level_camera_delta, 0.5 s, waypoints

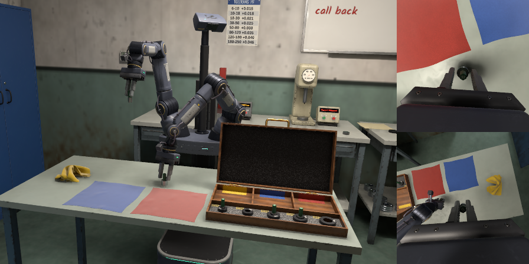R -320 211 1551, -13 92 -36, -94 0 33, 13. L -143 595 1475, -14 97 -20, -83 0 56, 40. Base. Camera 636, 1 24 97, 100 -3 0

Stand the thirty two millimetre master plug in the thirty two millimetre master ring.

R500500500500500500487 L500499500500500499460 B500500500
